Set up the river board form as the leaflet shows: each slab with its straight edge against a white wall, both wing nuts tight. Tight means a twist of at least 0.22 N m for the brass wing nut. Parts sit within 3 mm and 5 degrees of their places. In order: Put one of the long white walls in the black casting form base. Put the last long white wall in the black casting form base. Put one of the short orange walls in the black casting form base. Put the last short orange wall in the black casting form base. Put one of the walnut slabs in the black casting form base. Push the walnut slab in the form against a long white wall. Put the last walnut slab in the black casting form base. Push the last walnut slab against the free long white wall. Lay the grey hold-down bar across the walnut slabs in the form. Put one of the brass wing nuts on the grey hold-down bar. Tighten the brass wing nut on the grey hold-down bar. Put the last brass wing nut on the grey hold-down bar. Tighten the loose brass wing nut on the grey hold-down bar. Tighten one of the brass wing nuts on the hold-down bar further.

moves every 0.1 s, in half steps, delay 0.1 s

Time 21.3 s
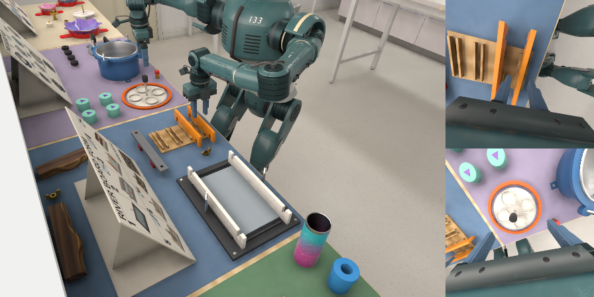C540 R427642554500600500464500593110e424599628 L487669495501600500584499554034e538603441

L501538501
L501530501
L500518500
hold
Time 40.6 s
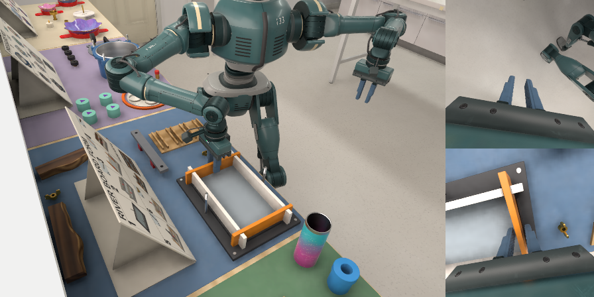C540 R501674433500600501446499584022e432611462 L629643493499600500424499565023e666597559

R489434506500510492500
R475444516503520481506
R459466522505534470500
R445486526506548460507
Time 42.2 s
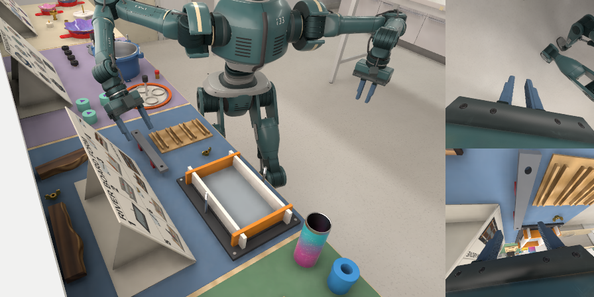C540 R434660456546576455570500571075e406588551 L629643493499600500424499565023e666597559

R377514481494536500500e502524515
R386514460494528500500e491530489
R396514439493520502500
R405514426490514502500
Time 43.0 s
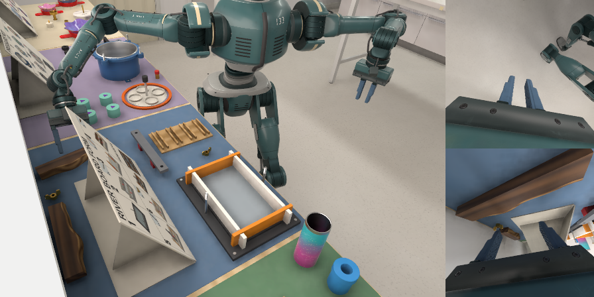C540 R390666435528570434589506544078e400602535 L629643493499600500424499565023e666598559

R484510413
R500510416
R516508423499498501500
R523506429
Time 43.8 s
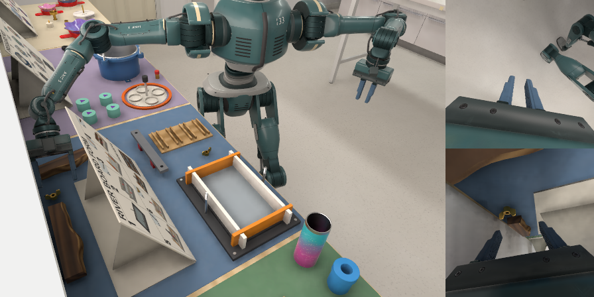C540 R392669404529569433588508546078e403603504 L629643493499600500424499565023e666598559

R525506448
R530504449
R531504450
R530504452e520494451
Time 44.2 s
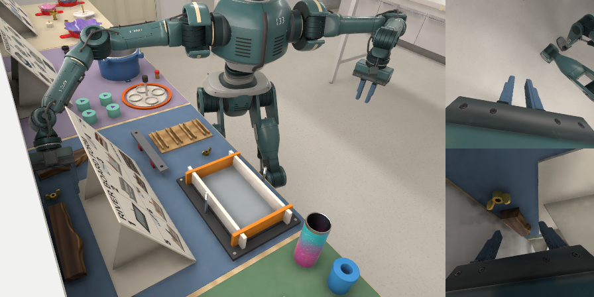C540 R398670392528569433588508546078e406603493 L629643493499600500424499565023e666598559

R523502456
R518500462
R512504478501500501500
hold
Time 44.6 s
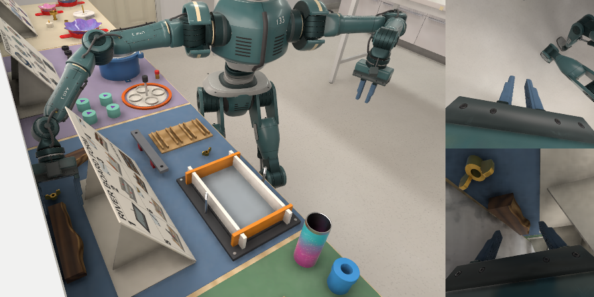C540 R403671384528569433588508546078e410603485 L629643493499600500424499565023e666597559

R501500499
hold
hold
R497514497
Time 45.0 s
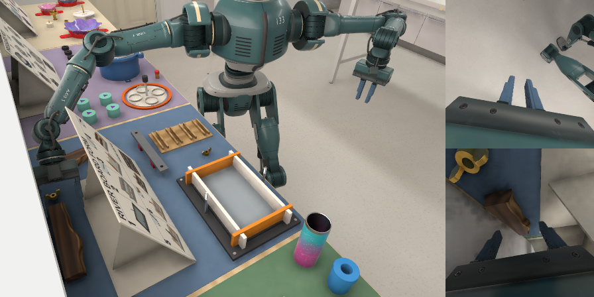C540 R403671383528569433588509546078e411603485 L629643493499600500424499565023e666597559

R496530496
R497536497500502500500
R499530499
R500518500500500497500
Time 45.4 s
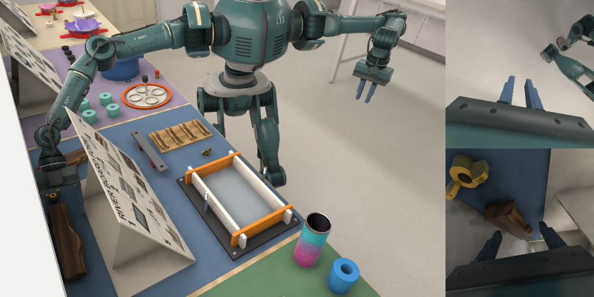C540 R403677383528569433589509545078e413606482 L629643493499600500424499565023e666597559

R503510500503500494495
R504506501504500493500
R503504503504500493490
R503504505504500493500
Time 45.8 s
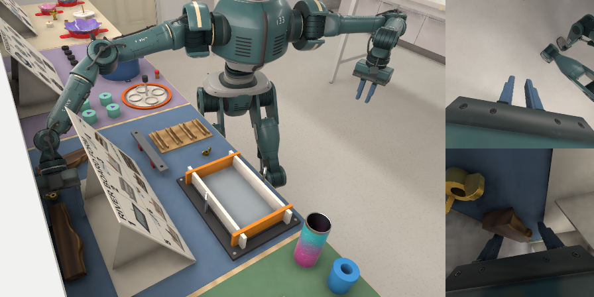C540 R403679383531569434589503546068e414607480 L629643493499600500424499565023e666597559

R504504504504500493500
hold
hold
hold
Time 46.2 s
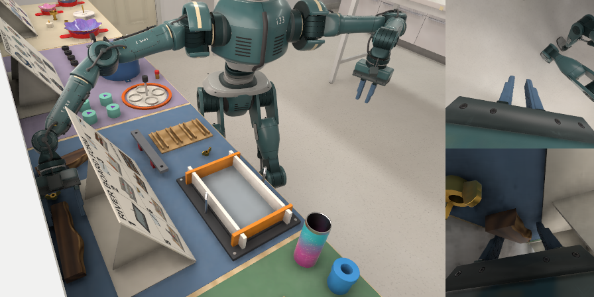C540 R404679383533569436589500546068e414608480 L629643493499600500424499565023e666597559

R500500500500500500460
R500500500500500500460
R501500501500500500460
R503502500500500500460
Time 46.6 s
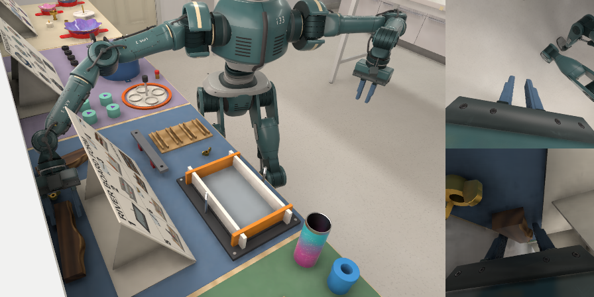C540 R404679383533569435589500545044e414608480 L629643493499600500424499565023e666597559

R501502499500500500460
R500502500500500500490
R500502500500500500490
R500502500500500500490
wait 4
R501490501
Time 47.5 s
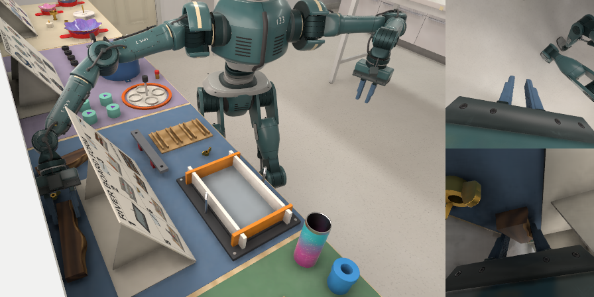C540 R404679383533569435589500545043e414608480 L629643493499600500424499565023e666597559

R501478501
R497466503497500497500
R496464507494500497500
R496466507493500496500
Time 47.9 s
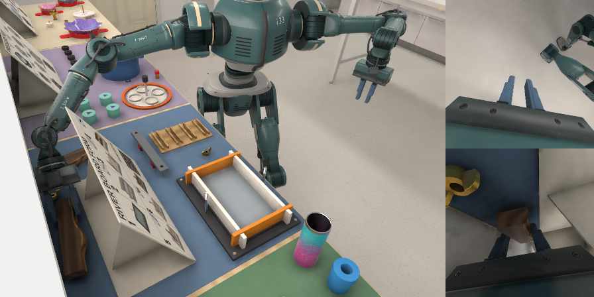C540 R404675384533568435589500545043e412605483 L629643493499600500424499565023e666597559

R498472509493500496500
R499482504
hold
R500496500499500499500
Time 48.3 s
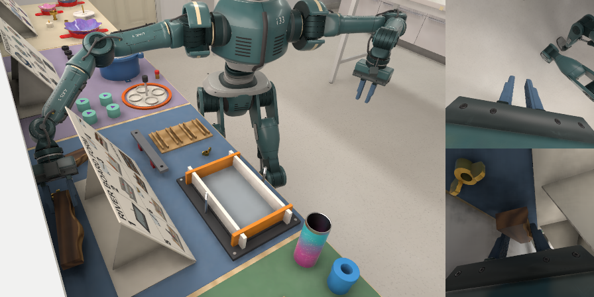C540 R403670385534566433589500546043e410604486 L629643493499600500424499565023e666597559

hold
hold
hold
R487498526
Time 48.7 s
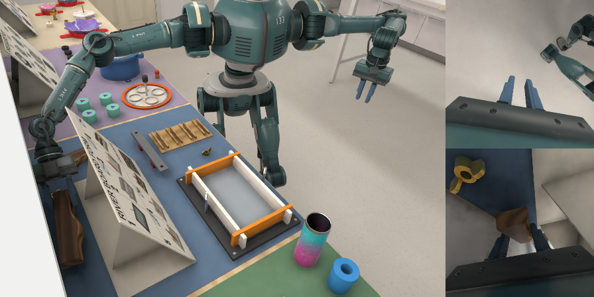C540 R403670385535565433589500546043e410604487 L629643493499600500424499565023e666597559

R472496553499502499500
R465492566
R468494565499502499500
R468496565500502500500
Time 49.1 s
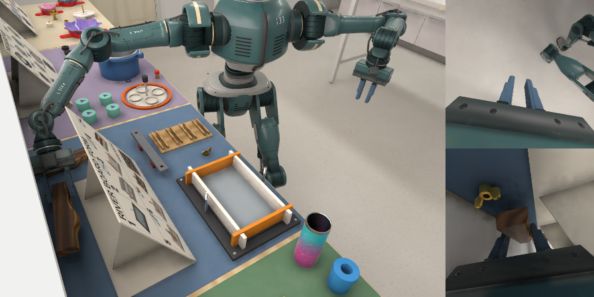C540 R398669396534565432590500544043e404603499 L629643493499600500424499565023e666597559

R468496568500502500500
R468494568e487504569
R467492567499502499500e488508567
R467488570500506500500e488504570
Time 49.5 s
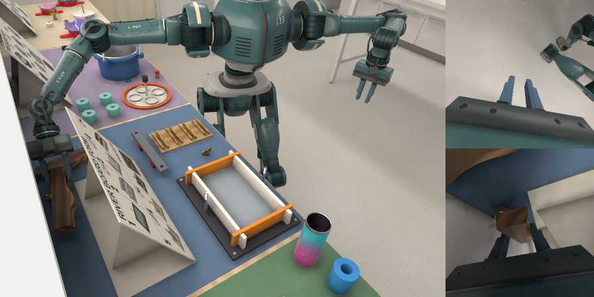C540 R391668410533565431590500543043e401603513 L629643493499600500424499565023e666598559

R470486578500508500500e493496583
R474478586503510500500e496488588
R479472589504512501500e501480592
R484468590504514501500
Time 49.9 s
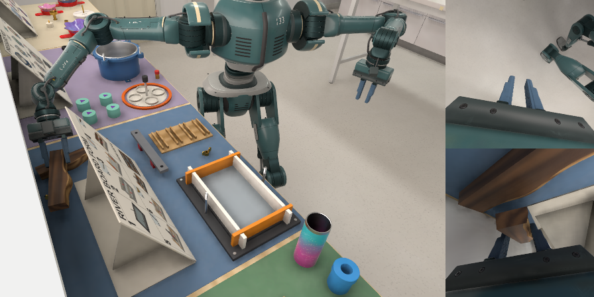C540 R385664428528566430593500537043e400600532 L629643493499600500424499565023e666597559

R486468584504514501500
R489474566504512501500
R494484543503508500500
R497492521
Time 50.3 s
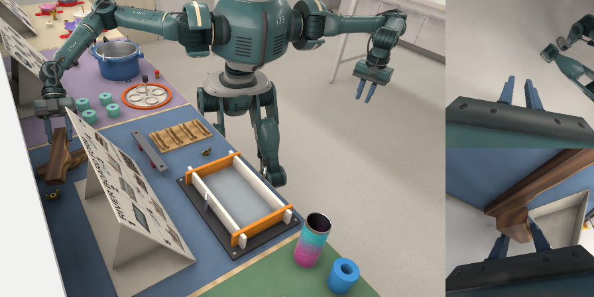C540 R382659444520569430596500528043e403594546 L629643494499600500424499565023e666597559

R498498509
hold
hold
hold
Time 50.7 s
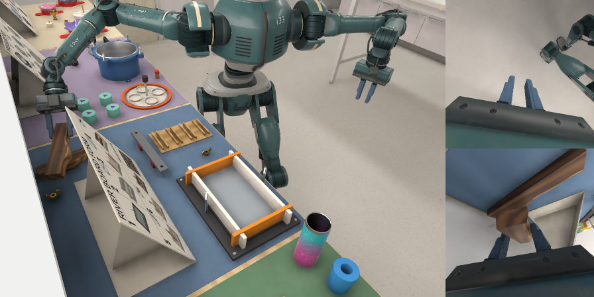C540 R382658446520569430596500527043e403594546 L629643493499600500424499565023e666597559

B501501496
B505504486
B510508471
B515511456
B519514444
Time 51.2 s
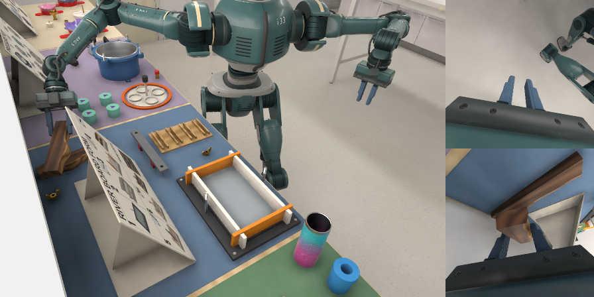C540 R379658452516569429598500521043e407594553 L628643486499600500428500569023e669597545

B522516435
B524518429
B525518427
B524517430
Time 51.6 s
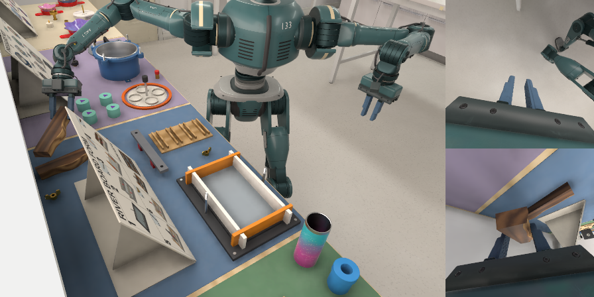C540 R371658476501569428600500502043e419594570 L623643460499600500443499582023e675597509

B521515436
B518514445
B514511457
B510508471
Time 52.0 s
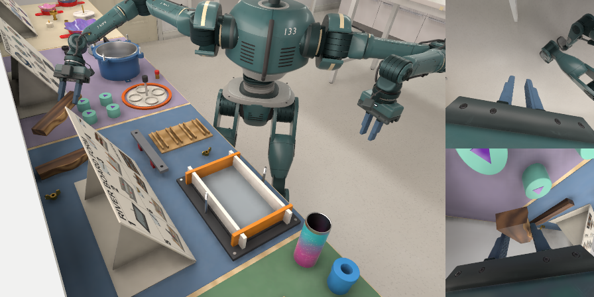C540 R369658499488569429599500484043e432594582 L613643437500600501459499591023e673597478

B505503486
hold
hold
hold
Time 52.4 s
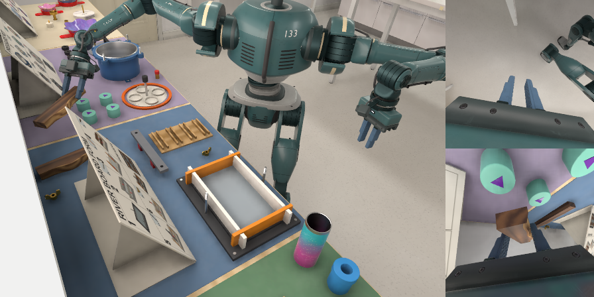C540 R368658503486569429598500480043e434594583 L610643433500600500462499593023e673597474

hold
hold
R537492495500486500500
R576482490501470501500
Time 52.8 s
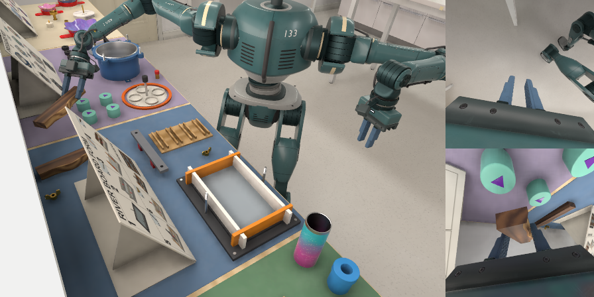C540 R371658503489569429599499484043e434594584 L610643433500600500462499592023e673597474

R604474486501460501500
R618472482503454500500
R622474475501454499500
R621476466501458499500
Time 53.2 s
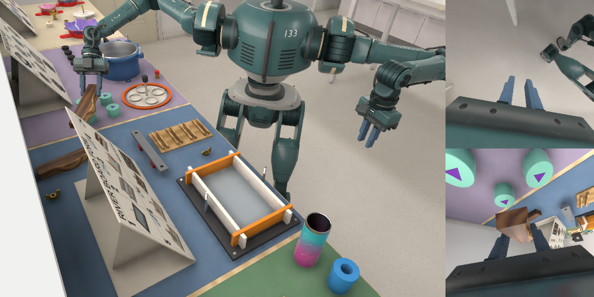C540 R395653499510571430599500515043e439590588 L610643433500600500462499592023e673597474

R618480455500464500500e503492500
R614482444500470500500e492494491
R604488435499476499500
R598492427499480499500
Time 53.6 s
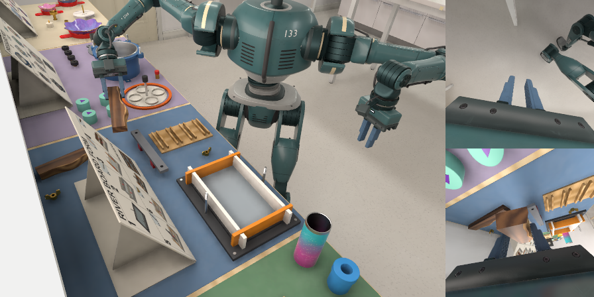C540 R418649487526572435593500537043e438587586 L610643433500600500462500592023e673597474

R593494423499484499500
R592492421499486499500
R596494420497486497500
R596498420497488497500e446510428
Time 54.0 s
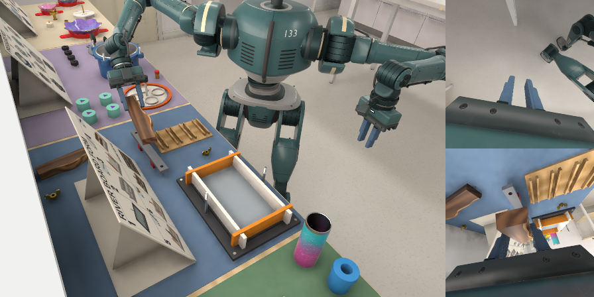C540 R438648470533571438588500547043e428585575 L610643433500600500462500593023e673597474

R596500420499490499500e445520421
R595498421497492500500
R595500421497494497500
R593504420497496497500
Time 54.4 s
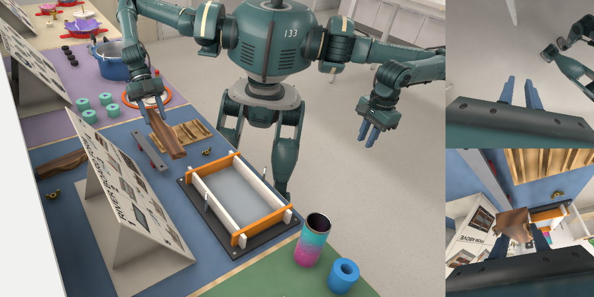C540 R459649453537571440585500553043e417592556 L610643433500600500462500593023e673597474

R589506419499496499500
R589508419
R590508417499500499500
R589510419
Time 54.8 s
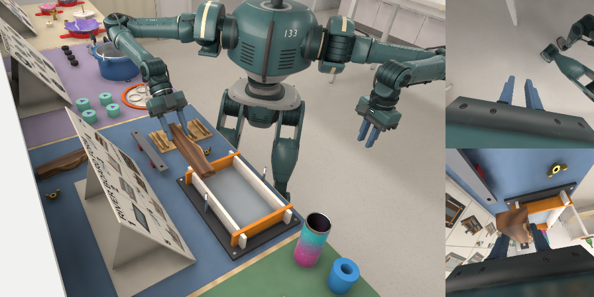C540 R478650436539570440584499554043e412609528 L610643433500600500462500593023e673597474

R590510420499500499500e528564370
R589512421499498499500e540554377
R582520429499498499500e547546394
R569532438e546540415
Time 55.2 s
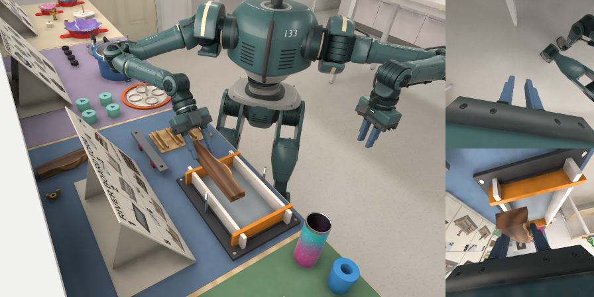C540 R497654419540570441584498555043e420622502 L610643433500600500462500592023e673597474

R542538462
R516538485
R501526499
R499514501
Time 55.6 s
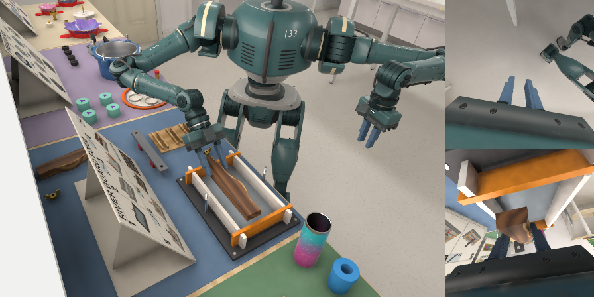C540 R503661414540569440584498555043e425627496 L610643433499600500462499593023e673597474

hold
hold
R499500501
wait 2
R500508503500500497500
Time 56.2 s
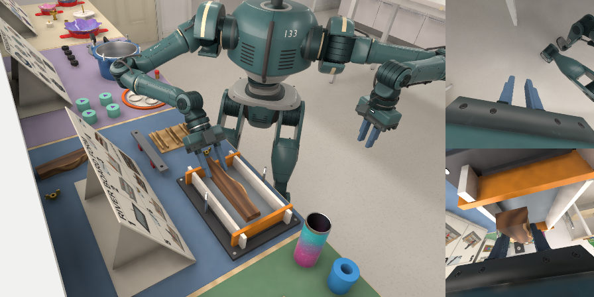C540 R503661414540570440584499555043e425627496 L610643433499600500462499593023e673597474

R502516504
R500522503
R501522501499500499500
R500526500
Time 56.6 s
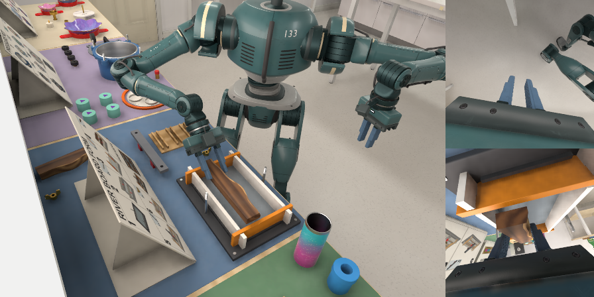C540 R503665415541569441584498555043e425629497 L610643433499600500462499593023e673597474

R500528500
R500528500
R501528501
R501528501
